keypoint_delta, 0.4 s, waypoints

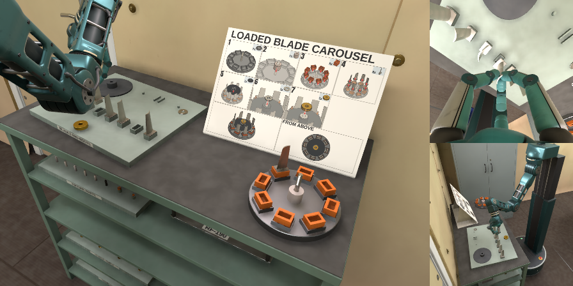R -320 397 815, 0 100 0, 94 0 -34, 1, tips 0 -12 153, 6 3 150, -7 4 149. Base. Camera 523, 2 59 80, 100 -4 0

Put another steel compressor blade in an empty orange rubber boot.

R543445498488497523503500498t500527483i480486483m516487487 B500500500
